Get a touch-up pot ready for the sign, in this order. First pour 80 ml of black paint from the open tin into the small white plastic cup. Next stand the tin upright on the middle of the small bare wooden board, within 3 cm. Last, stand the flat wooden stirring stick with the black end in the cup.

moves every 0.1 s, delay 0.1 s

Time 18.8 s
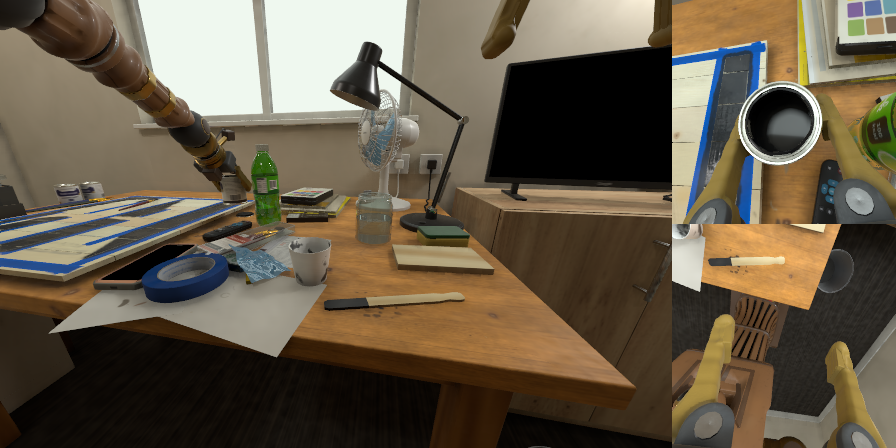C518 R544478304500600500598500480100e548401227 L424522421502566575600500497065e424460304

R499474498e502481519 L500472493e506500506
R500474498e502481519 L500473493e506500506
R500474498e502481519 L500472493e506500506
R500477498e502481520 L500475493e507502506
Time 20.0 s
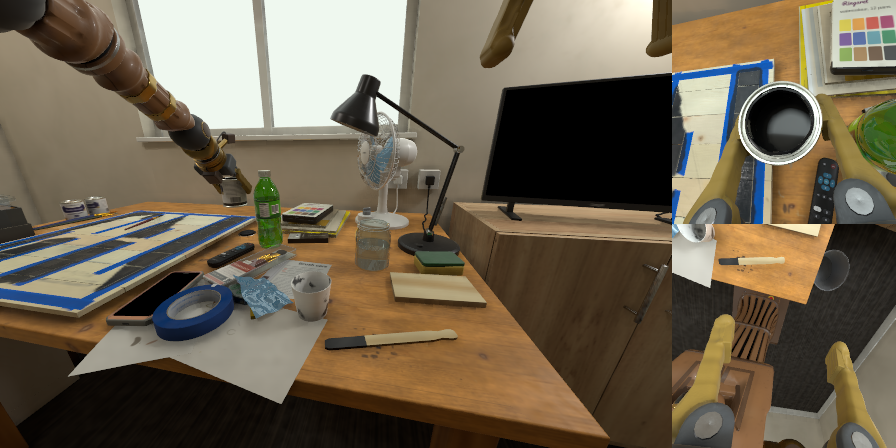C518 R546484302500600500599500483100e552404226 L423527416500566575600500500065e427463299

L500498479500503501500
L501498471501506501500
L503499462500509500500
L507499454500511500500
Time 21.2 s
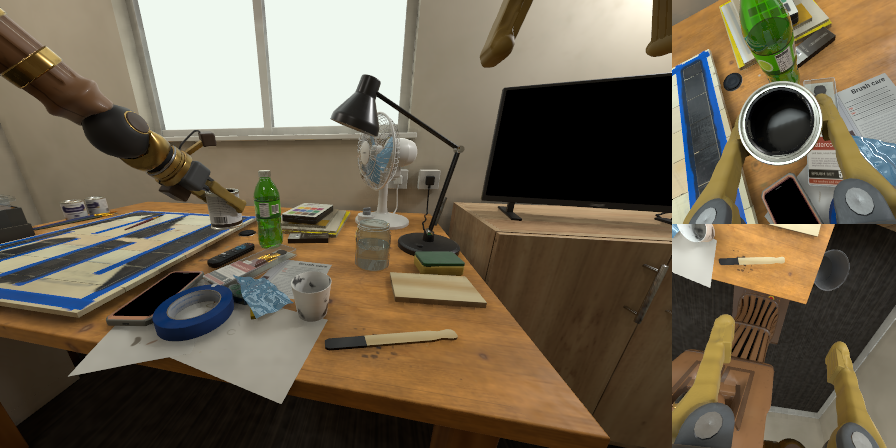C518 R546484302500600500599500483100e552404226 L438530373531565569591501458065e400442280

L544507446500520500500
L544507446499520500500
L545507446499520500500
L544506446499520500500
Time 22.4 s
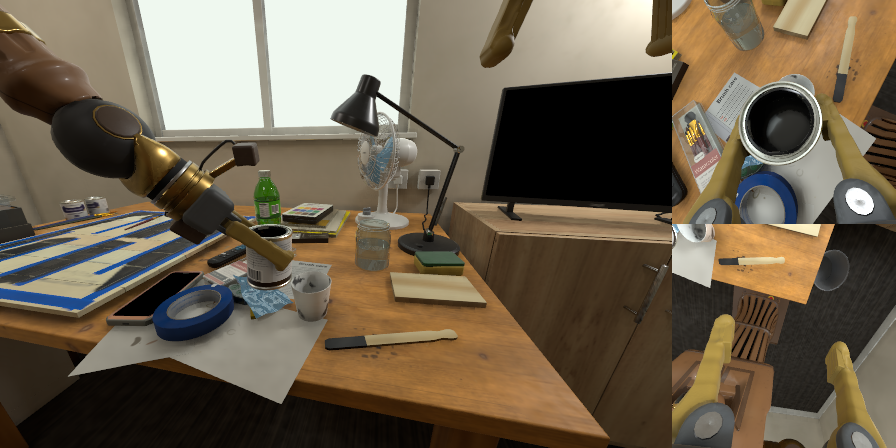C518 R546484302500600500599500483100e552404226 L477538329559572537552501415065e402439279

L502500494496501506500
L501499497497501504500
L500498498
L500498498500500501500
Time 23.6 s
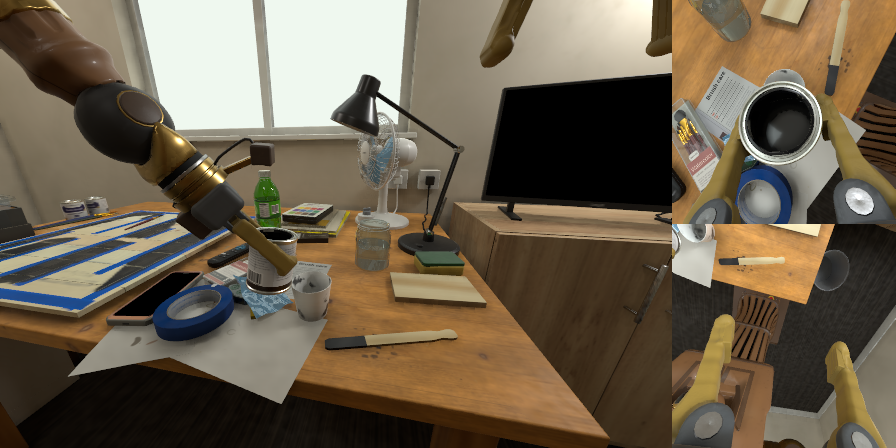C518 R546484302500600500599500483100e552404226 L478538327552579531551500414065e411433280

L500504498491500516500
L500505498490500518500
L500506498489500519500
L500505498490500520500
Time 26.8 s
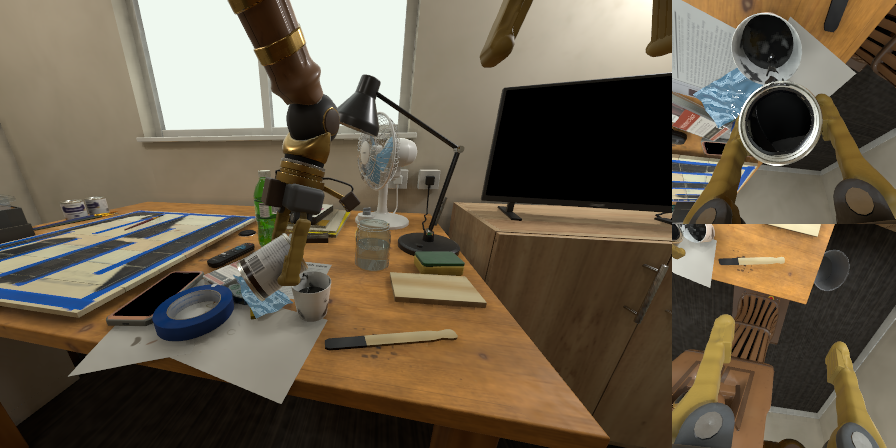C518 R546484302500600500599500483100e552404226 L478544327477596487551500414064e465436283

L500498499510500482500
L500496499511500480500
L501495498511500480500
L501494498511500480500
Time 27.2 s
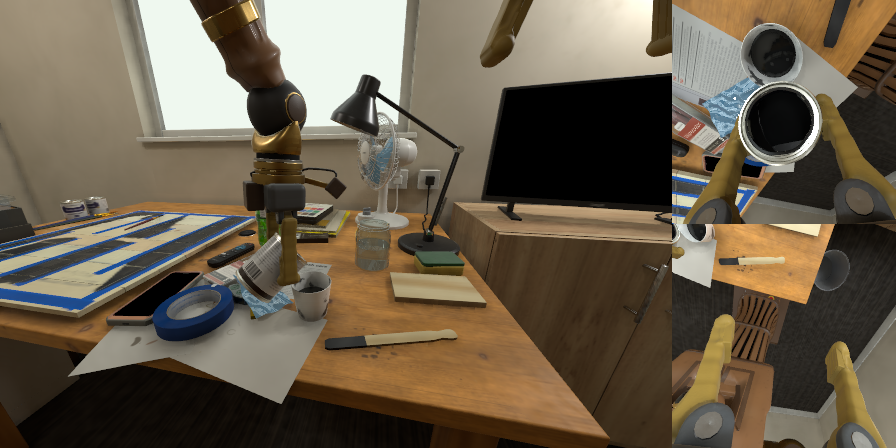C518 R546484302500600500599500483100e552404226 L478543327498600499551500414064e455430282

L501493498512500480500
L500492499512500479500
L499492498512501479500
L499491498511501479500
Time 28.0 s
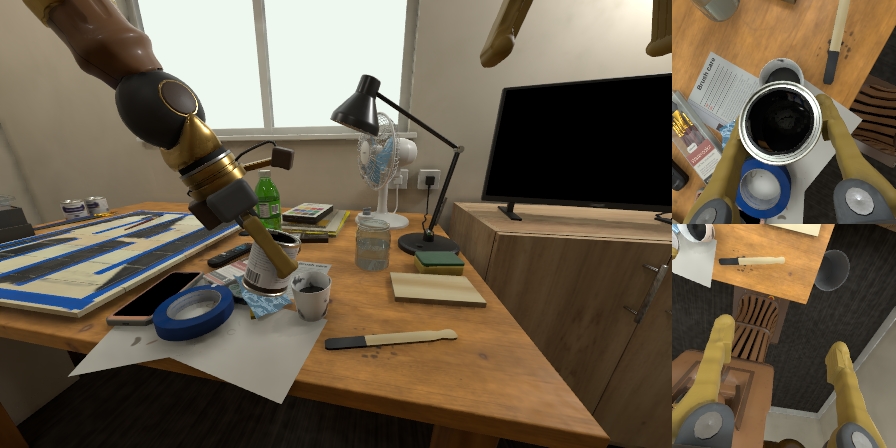C518 R546484302500600500599500483100e552404226 L478539327544586526550500414064e423428280

L507495500511500481500
L515495503509499483500
L525495506507498487500
L538495510505497491500
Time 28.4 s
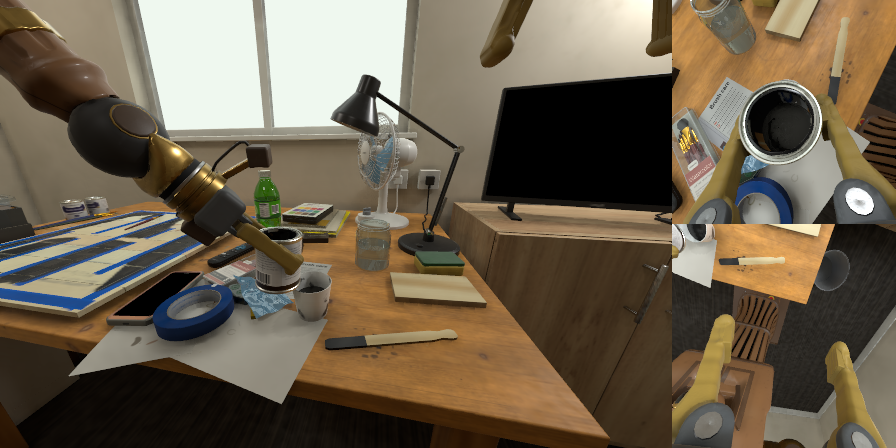C518 R546484302500600500599500483100e553404226 L481538328560571536551500414064e407438281

L550495513503496495500
L559496516502495497500
L564497517501495499500
L566498517501494499500
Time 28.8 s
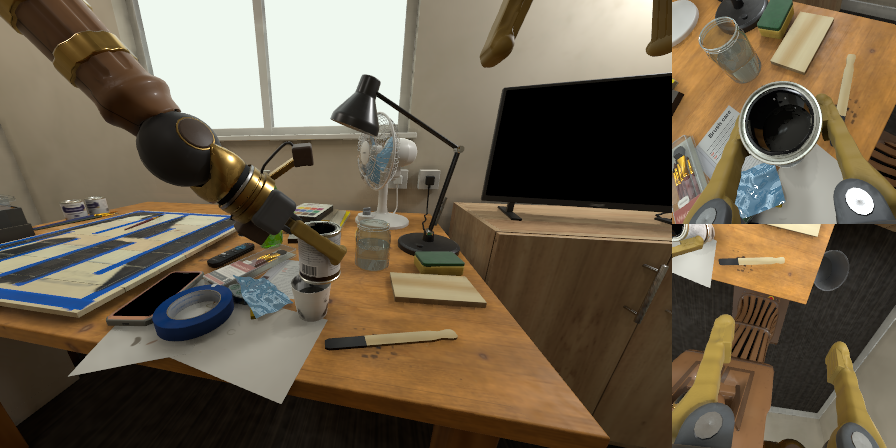C518 R546484302500600500599500483100e552404226 L498537334563566542555500417064e418440287

L567499517500494500500
L567499517500494500500
L567500517500494500500
L565504517501495500500
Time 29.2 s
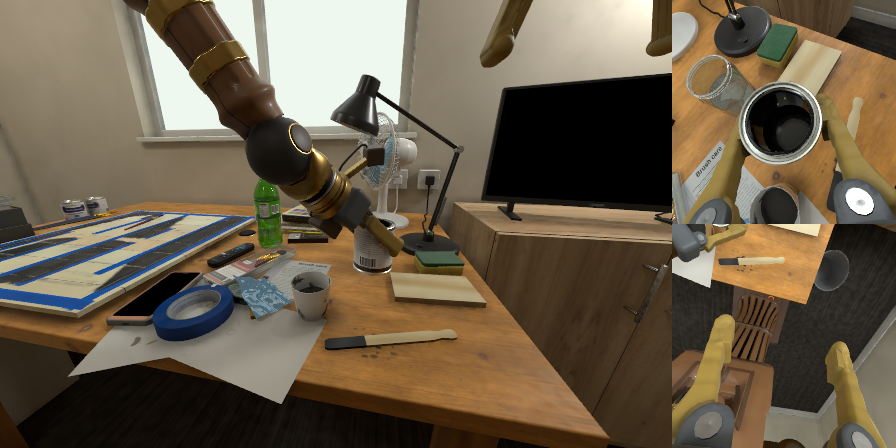C518 R546484302500600500599500483100e552404226 L520537342560566546561500421064e443439290

L562509516501495500500
L554517513500495500500
L546523510500496499500
L535527507500497499500
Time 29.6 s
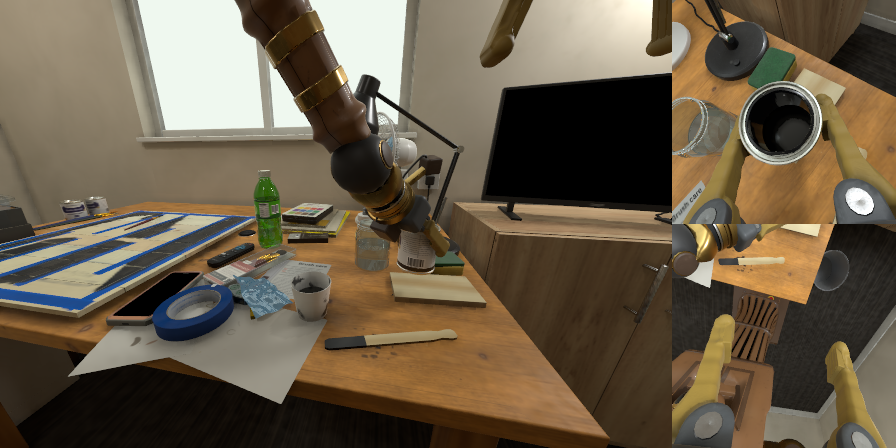C518 R546484302500600500599500483100e552404226 L540542348557566549565500424064e466445289

L524528504
L513524501
L506518500
L501510499
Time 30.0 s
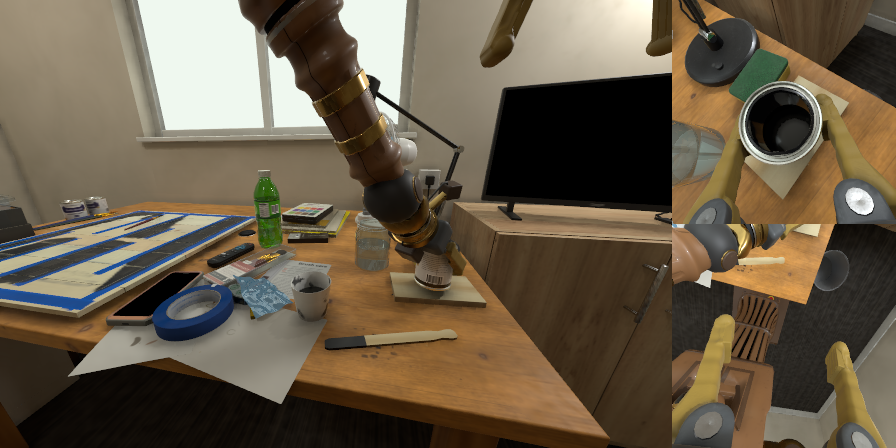C518 R546484302500600500599500483100e552404226 L548551351556566550567500426064e476456289

L500505498
hold
hold
hold
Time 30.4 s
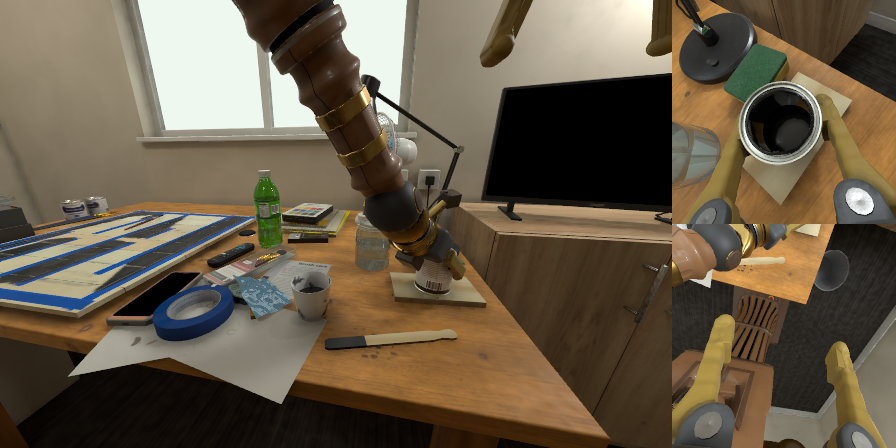C518 R546484302500600500599500483100e552404226 L548554351556566550567500426064e477459289

hold
hold
hold
hold
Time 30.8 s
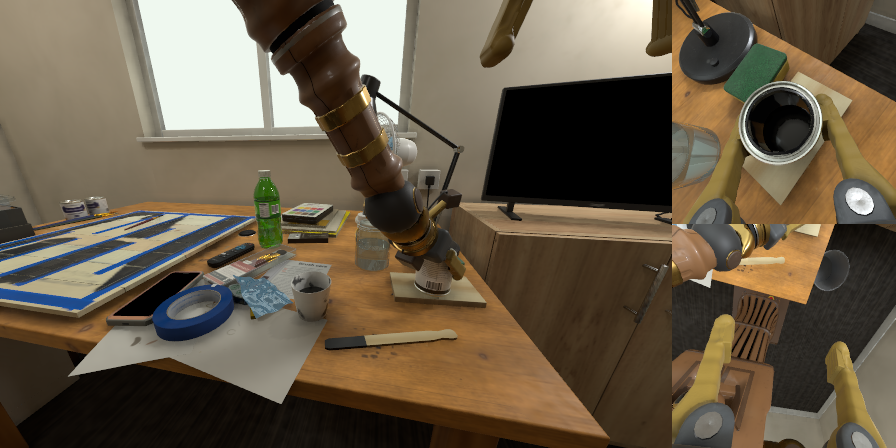C518 R546484302500600500599500483100e552404226 L548554351556566550567500426064e477459289

L500499498
L500500498501499500516
hold
L500500498500500500500
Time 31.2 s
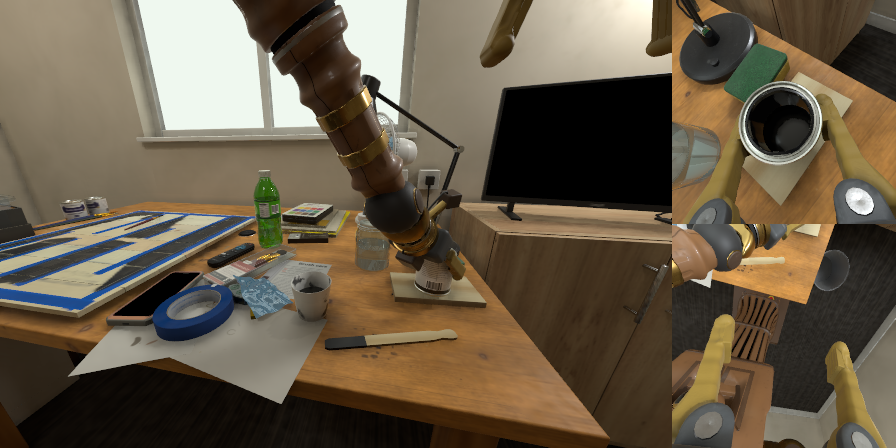C518 R546484302500600500599500483100e552404226 L548554351556565551567500426064e477459289

L500500498
hold
hold
hold
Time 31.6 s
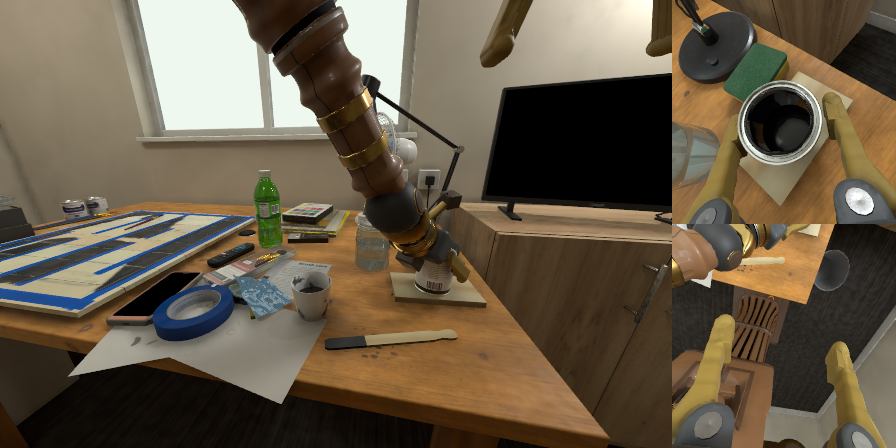C518 R546484302500600500599500483100e552404226 L549554351556566551567500426080e477460289

hold
L499498498500500500504
hold
L500498498
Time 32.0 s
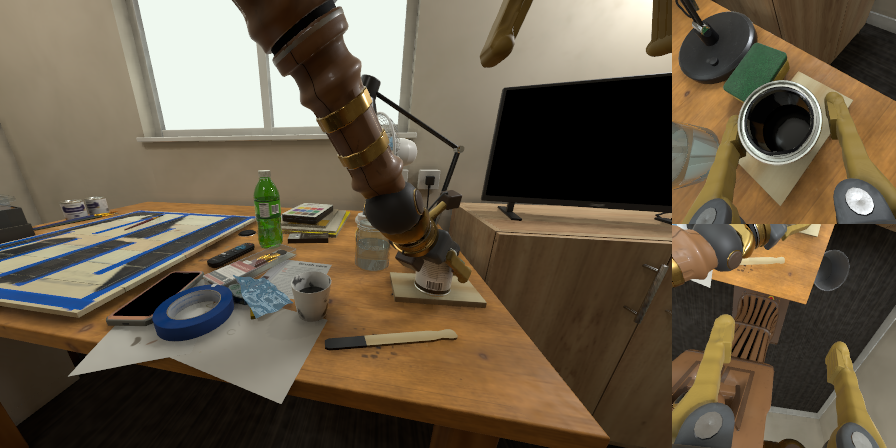C518 R546484302500600500599500483100e552404226 L548554351556566551567500426084e477460289

Le495517508
L500499498e490519511
Le485520513
Le486522513
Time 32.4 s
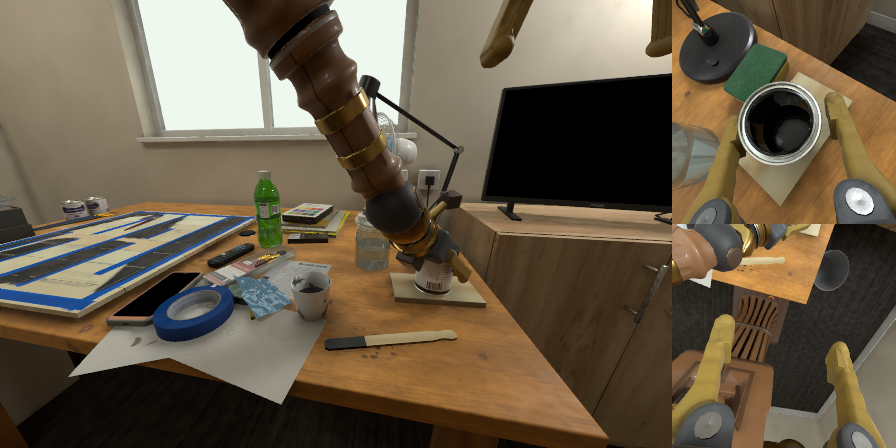C518 R546484302500600500599500483100e552404226 L549554351556566551567500426084e476460290

Le486522512
Le486522511
L498500498e487524511
L497500497e487523510
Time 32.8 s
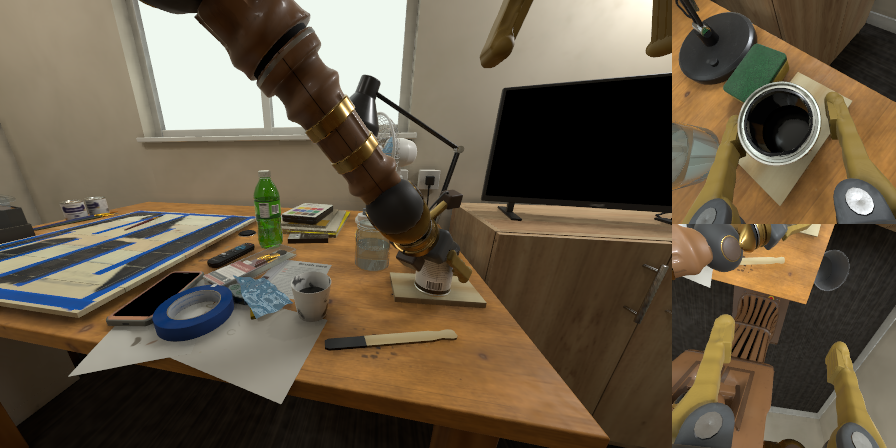C518 R546484302500600500599500483100e552404226 L549554351556566551567500426084e470463294

L495498495e489518508
L492493493e491508505
L487487488500499500500e489497503
L482481483e487488502
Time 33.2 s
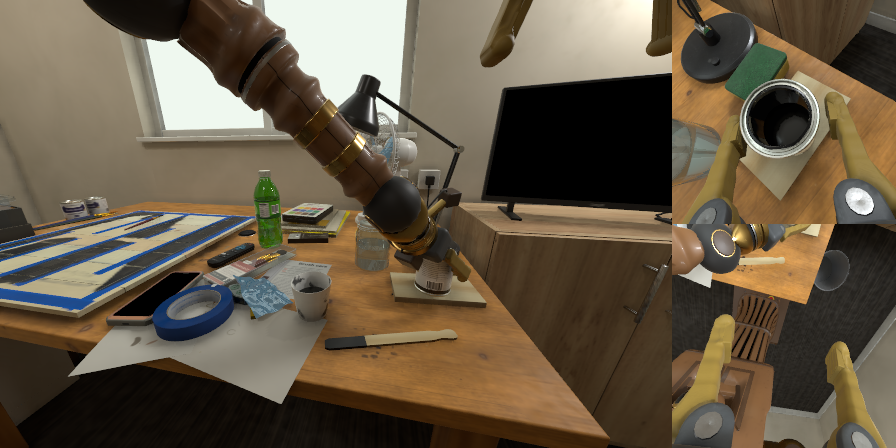C518 R546484302500600500599500483100e552404226 L547553350556566551567500426084e463466297

L478478479498497500500e486481500
L476477478497495500500e488477497
L477482478494491501500e494478495
L479488480492488501500e502481493
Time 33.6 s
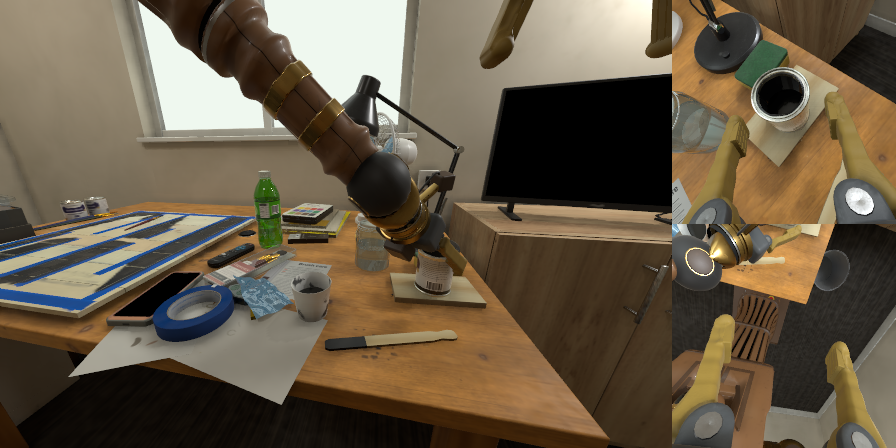C518 R546484302500600500599500483100e552404226 L540545342553567552571498430084e455456297

L483495483490484501500e511485492
L486501486488482501500e518489491
L488504487487480502500e522492491
L489505487487480502500e522494491
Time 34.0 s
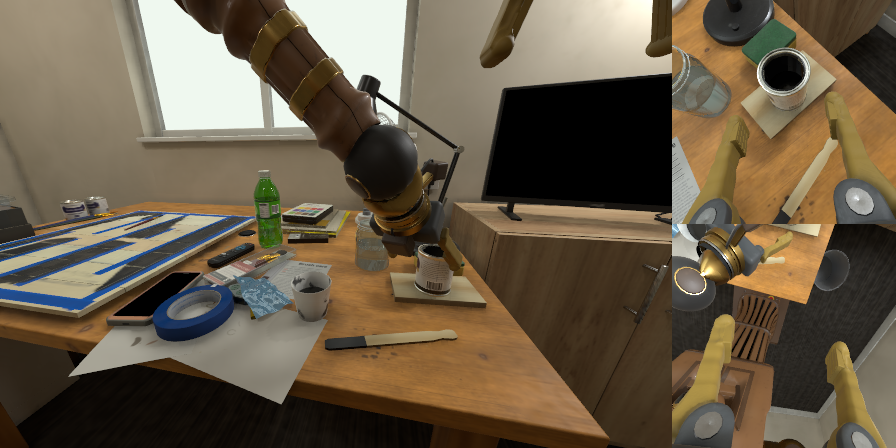C518 R546484302500600500599500483100e552404226 L535543338544573552582491443084e456451294

L489506487487480501500
L489506487487480501500
L489506487487480501500
L489505487487480501500
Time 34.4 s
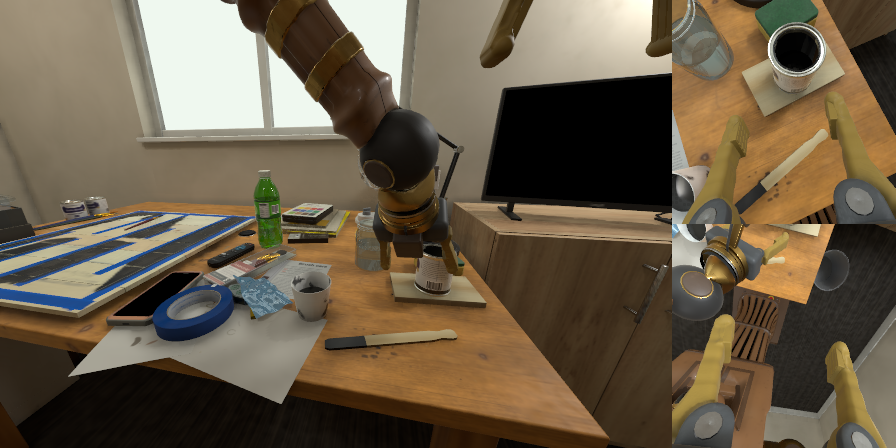C518 R546484302500600500599500483100e552404226 L532545335532581549593484466084e461447291

L489505486487480501500
L490505487487480501500
L490505486487480501500
L490505486487480501500
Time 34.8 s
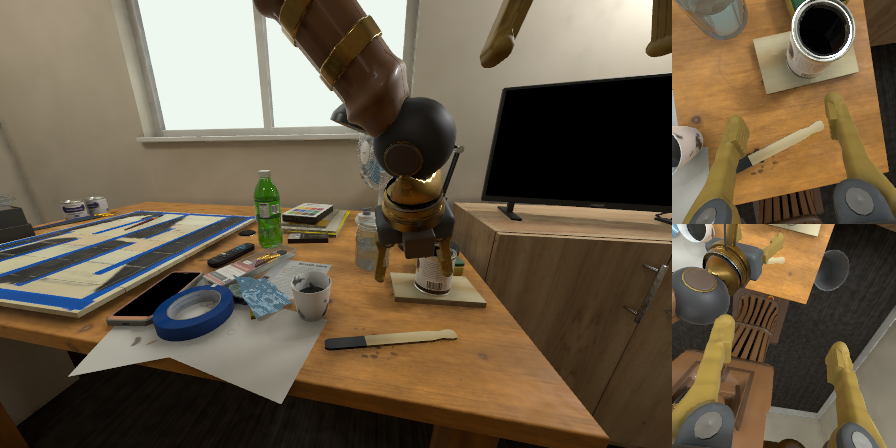C518 R546484302500600500599500483100e552404226 L528547330519589541598481495084e464446290

L490505487488480501500
L490505487488480501500
L491505487487480501500
L491504487487480501500
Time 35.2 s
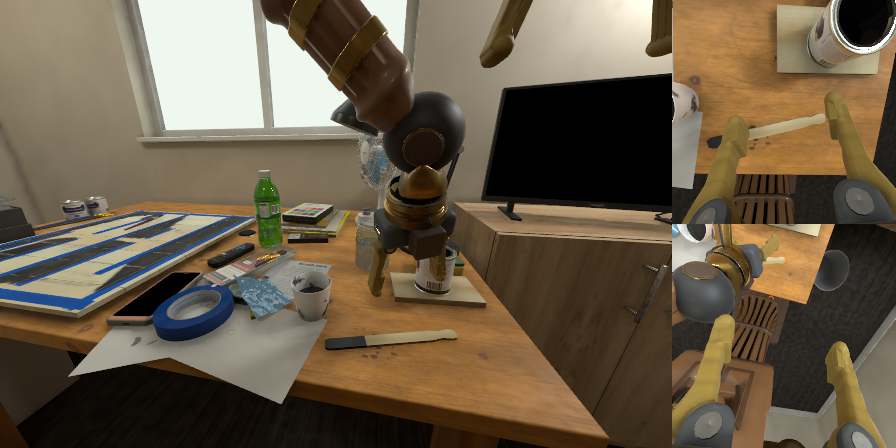C518 R546484302500600500599500483100e552404226 L526549327510594533597483518084e463447291

L491504487487481501500
L491504487487481501500
L491504486487480501500
L491504486488480500500
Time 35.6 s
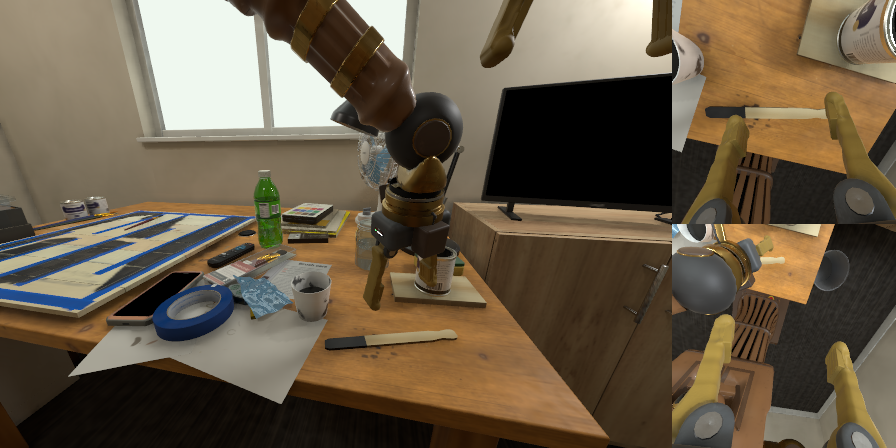C518 R546484302500600500599500483100e552404226 L523551323503598519590489543084e462451293

L492506487489481500500
L492509489490483500500
L494515491491487501500
L495520492493490501500
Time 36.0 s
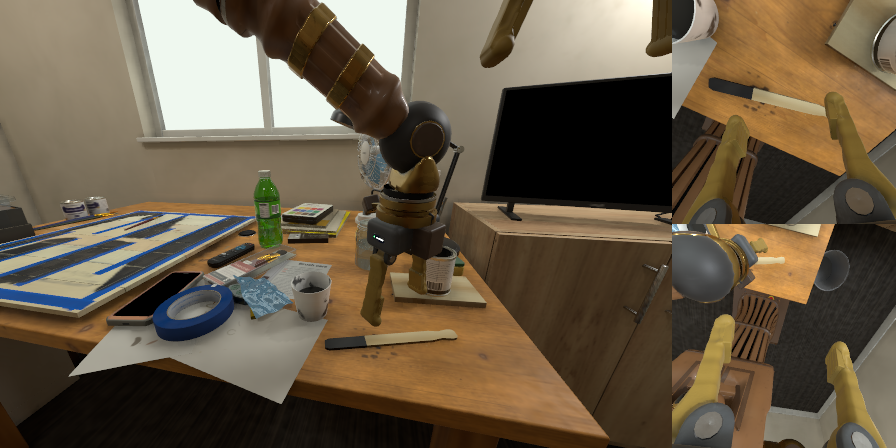C518 R546484302500600500599500483100e552404226 L520553319501600506578496562084e459454295

L497522494496493501500
L498522496498496500500
L499518497
L499513498
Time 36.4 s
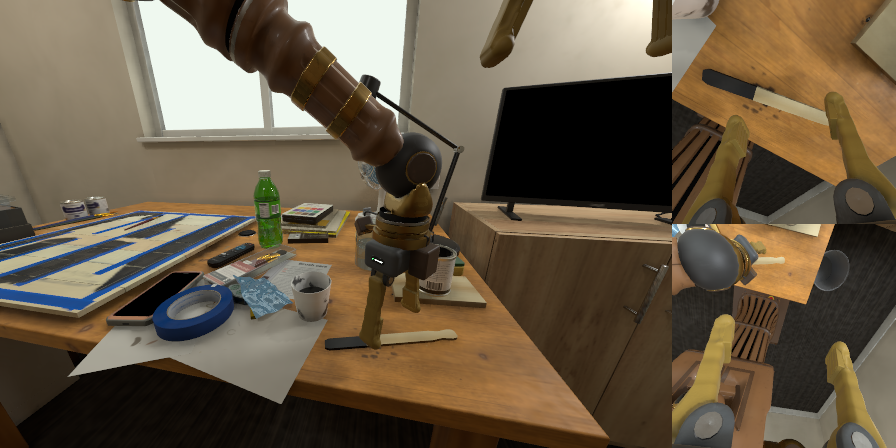C518 R546484302500600500599500483100e552404226 L519561318500600500573500569084e460460296

L500507498
hold
hold
hold
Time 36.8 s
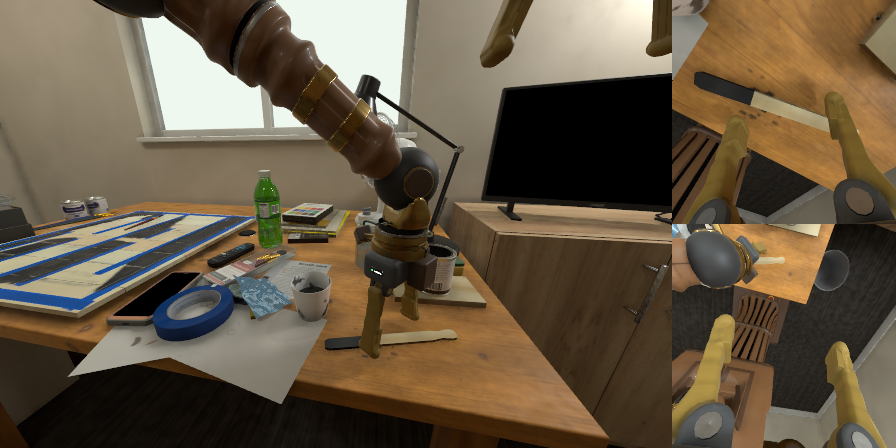C518 R546484302500600500599500483100e552404226 L519564318500600500573500569084e461462297

hold
L500501498
L500502499
L500504499
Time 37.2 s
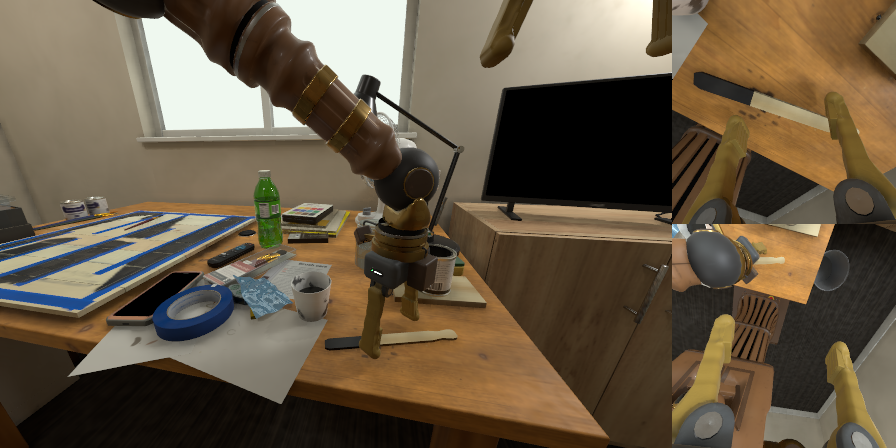C518 R546484302500600500599500483100e552404226 L519564318500600500573500569084e461462297

L500504499
L500504499
L500503499
L500503499
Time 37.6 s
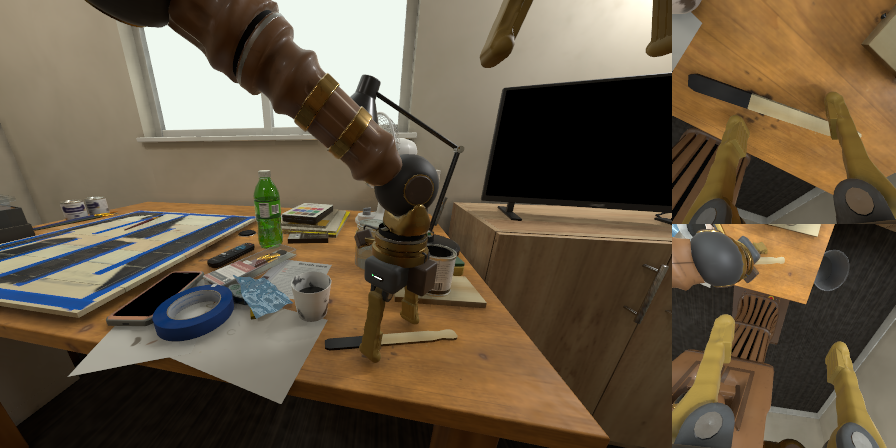C518 R546484302500600500599500483100e552404226 L520566318500600500573500569084e461464297

L500503498
L500503498
L499503498
L499504498
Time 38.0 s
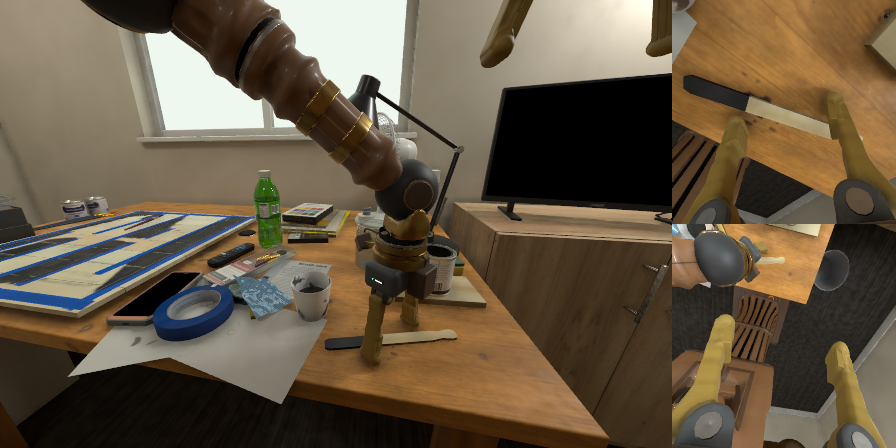C518 R546484302500600500599500483100e552404226 L520567318500600500573500569084e462465297

L499504498
R500500498 L499499498
hold
hold
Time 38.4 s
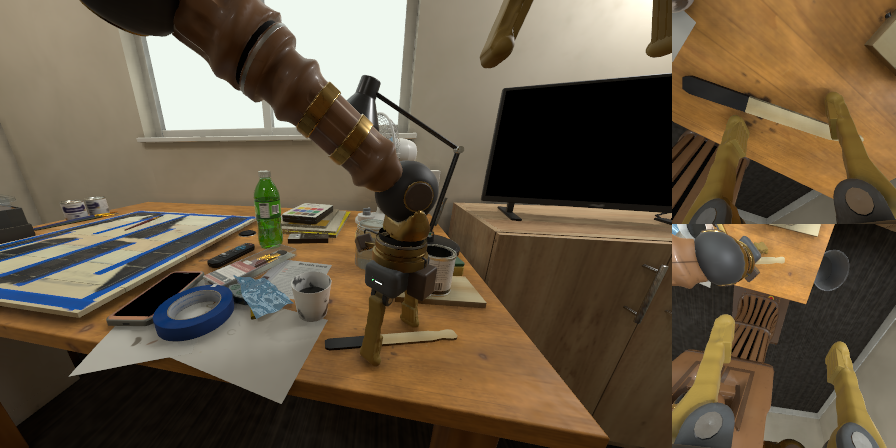C517 R546484302500600500599500483100e552404226 L520567318500600500573500569085e462465297

hold
hold
hold
L500499499500503500500
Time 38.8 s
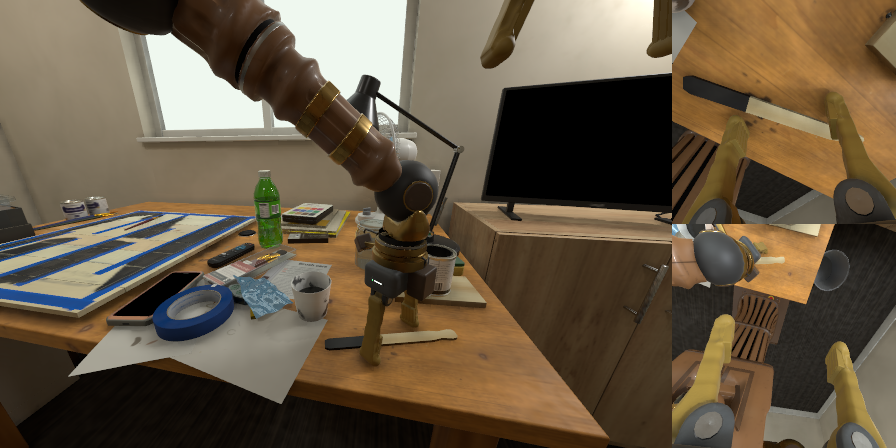C518 R546484302500600500599500483100e552404226 L520567318500600500573500569084e462465297

L500499498500506500500
L500500497500512500500
L500500495500516500500
L500500492500520500500
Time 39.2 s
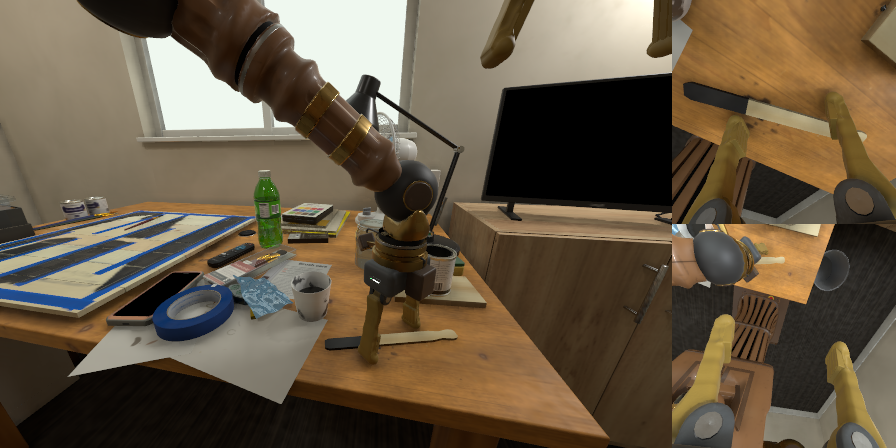C518 R546484302500600500599500483100e552404226 L520567318500600500578500562085e461466297

L500500489500522500500
L500500486500524500500
L499500486500524500500
L498500486500524500500
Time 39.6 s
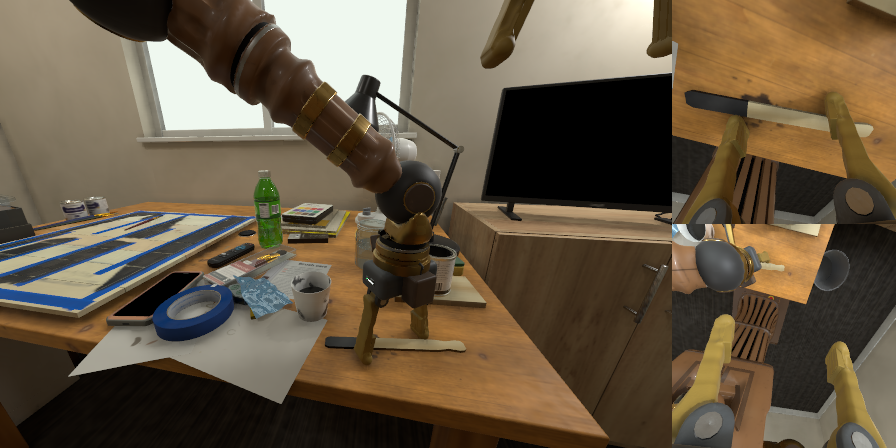C518 R546484302500600500599500483100e552404226 L520567315500600500592500540085e460466298

L497500486500523500500
L496500486500523500500
L495500486500523500500
L494500486500524500500
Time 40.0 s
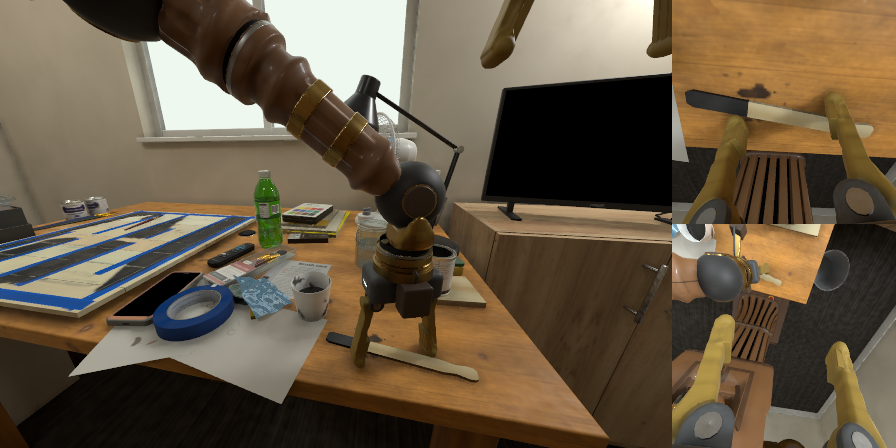C518 R546484302500600500599500483100e552404226 L519567311500600500599500513084e459466298

L493500487500524500500
L493500489500523500500e497507502
L492500489500523500500e498507502
L492500490500523500500e495509503
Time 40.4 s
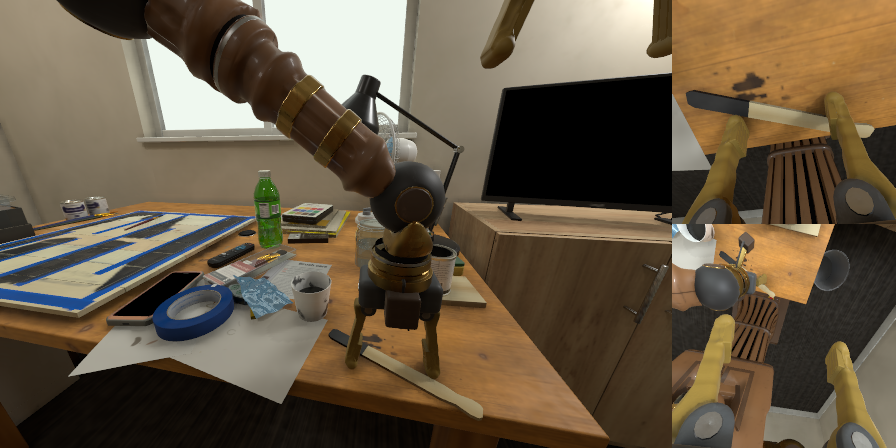C518 R546484302500600500599500483100e552404226 L517567307500600500599500485085e457465299

L492500491500523500500e493511504
L492500492500522500500
L492500493500521500500
L494500494500517500500
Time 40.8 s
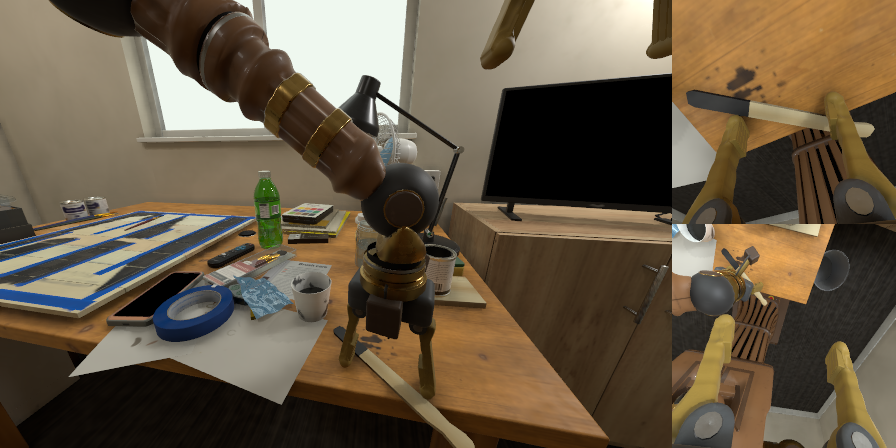C518 R546484302500600500599500483100e552404226 L514568305500600500591500459084e455465299

L496500496500512500500
L497500497
hold
hold
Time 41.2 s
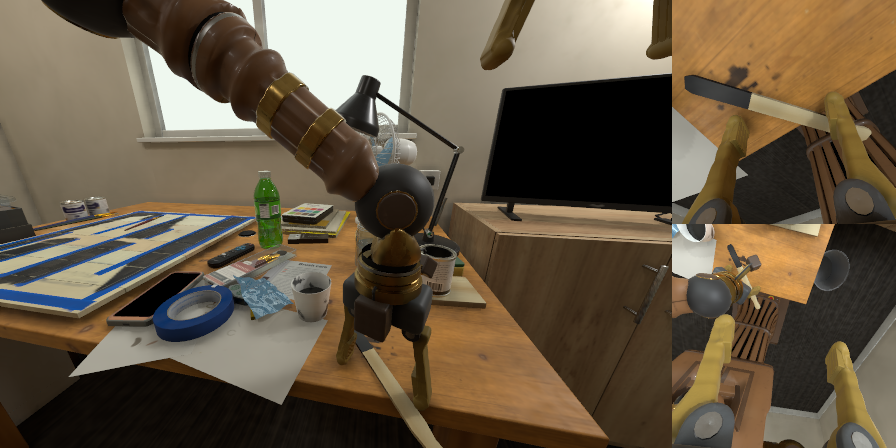C518 R546484302500600500599500483100e552404226 L513568304500600500585500447084e453465299

hold
hold
L500498498
L500495498500498500503
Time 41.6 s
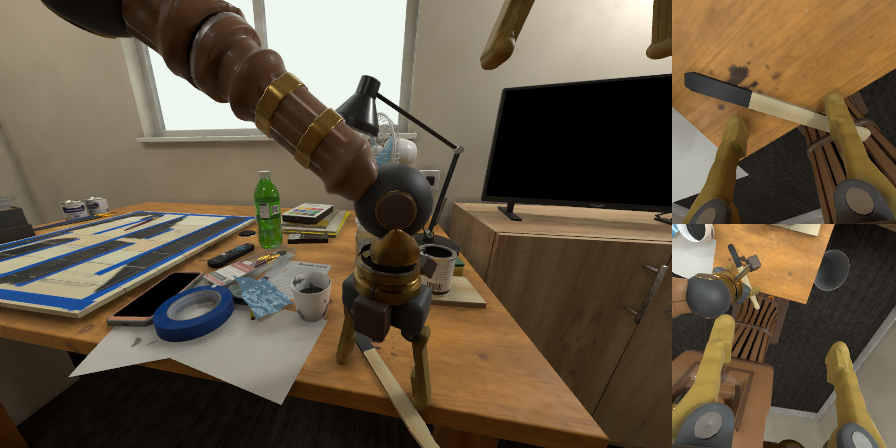C518 R546484302500600500599500483100e552404226 L513568304500600500585500447084e453465299

L501492497500496500503
L501489496500493500493
L503489494501489500500
L504489492501485500485
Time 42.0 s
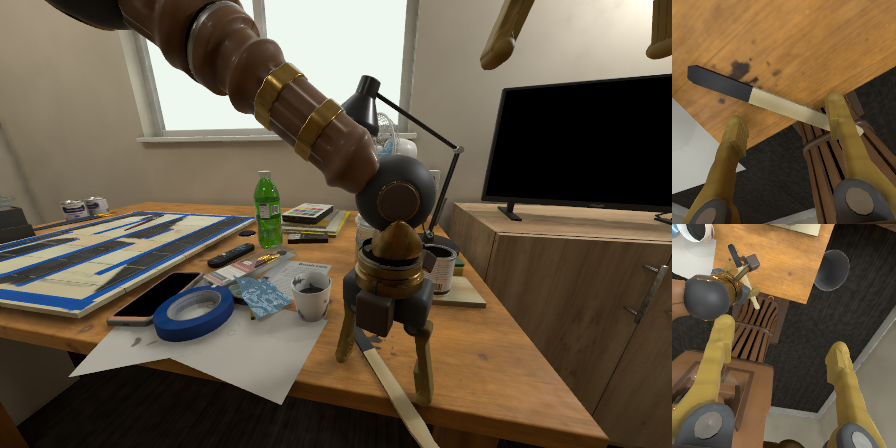C518 R546484302500600500599500483100e552404226 L513565303500600500587500451079e453463299

L505493488500482500500
L506496486500480500492
L506498485500478500500
L507498485500478500492
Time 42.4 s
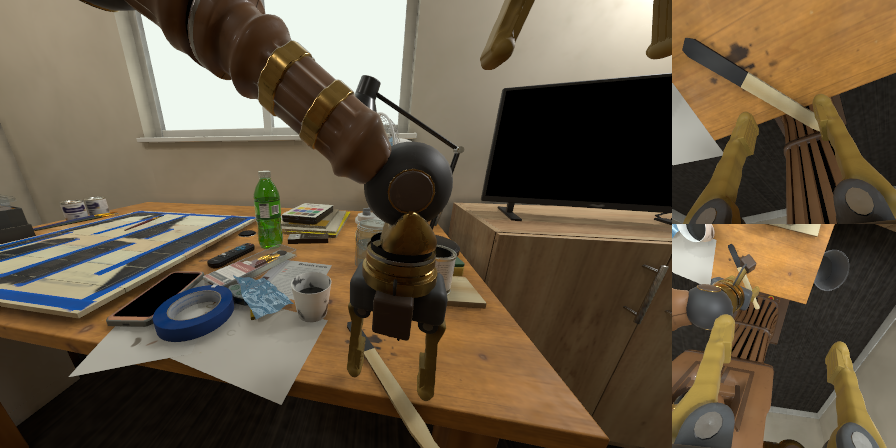C518 R546484302500600500599500483100e552404226 L515563300500600500596500471062e455461298

L507499484500478500500
L507499484500478500492
L507499484500478500500e512502497
L507499484500477500492
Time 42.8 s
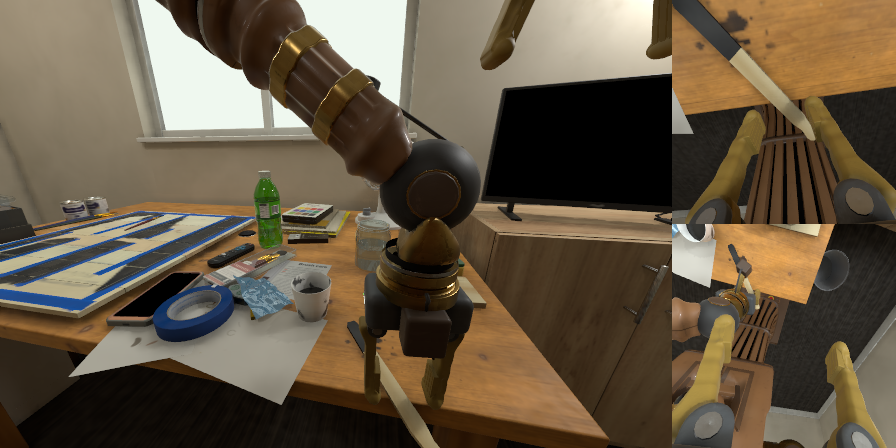C518 R546484302500600500599500483100e552404226 L518563295500600500600500498046e459459297

L507499485500478500500
L507499485500478500494
L506501486500480500500
L505503487501482500500
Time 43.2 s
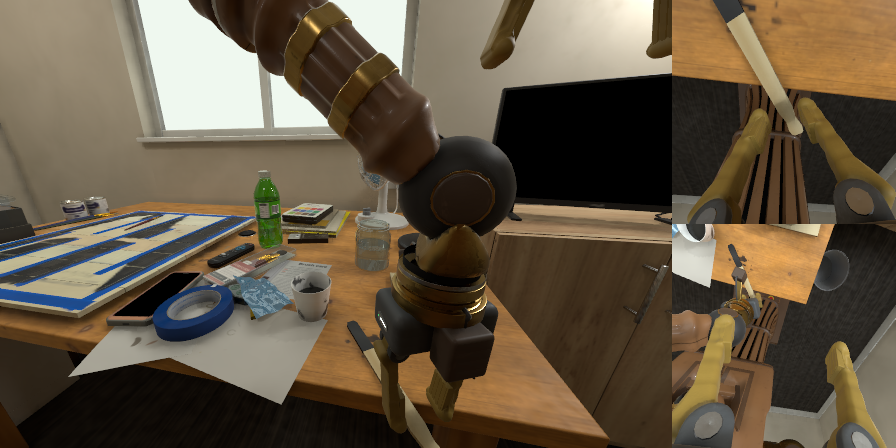C518 R546484302500600500599500483100e552404226 L520563290500600500597500524032e464456294

L504508489501487500500
L503511492500491499500
L501514495500495499500
L500514497500498500503
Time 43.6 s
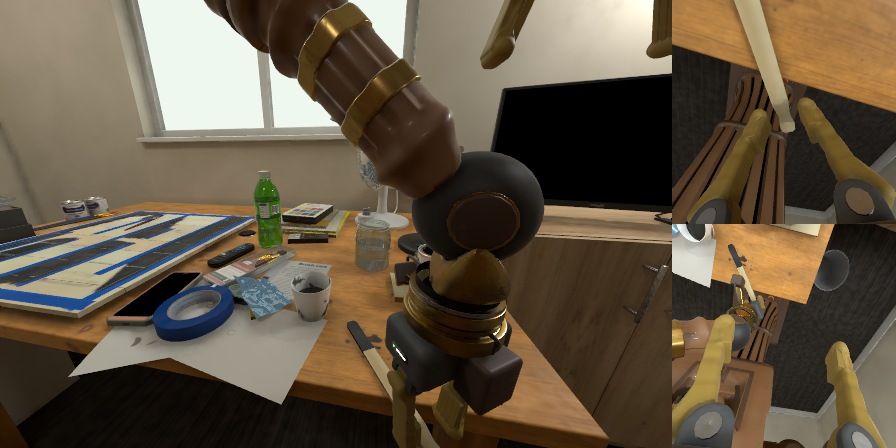C518 R546484302500600500599500483100e552404226 L522566287500600500592500539032e468457293

L500512498500500500503
L500508498500500500496
L500504499
hold
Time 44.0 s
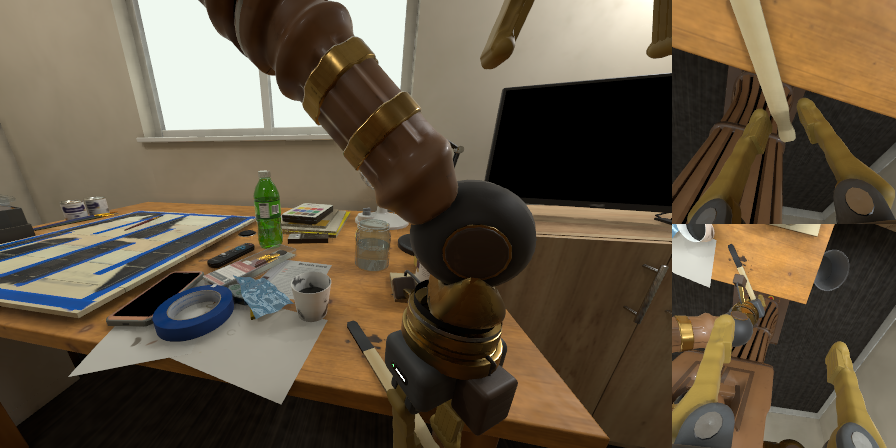C518 R546484302500600500599500483100e552404226 L522570287500600500592500540030e469460293

hold
L500499498500500500476
hold
hold
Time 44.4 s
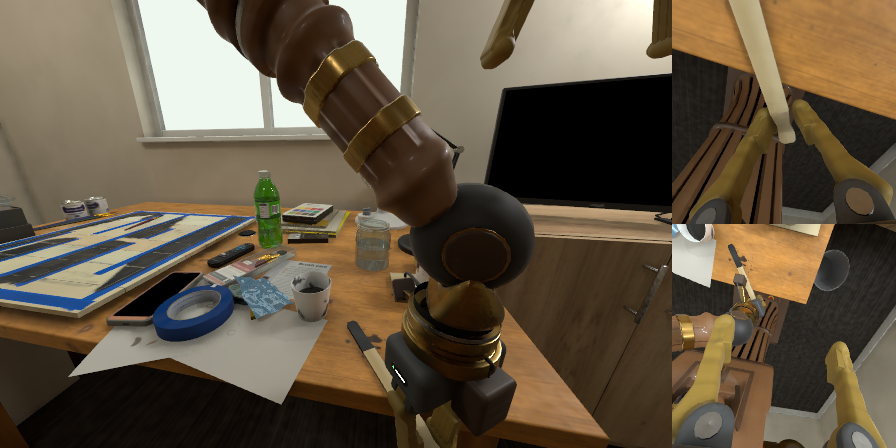C518 R546484302500600500599500483100e552404226 L522570287500600500592500540016e469460293

hold
hold
hold
hold
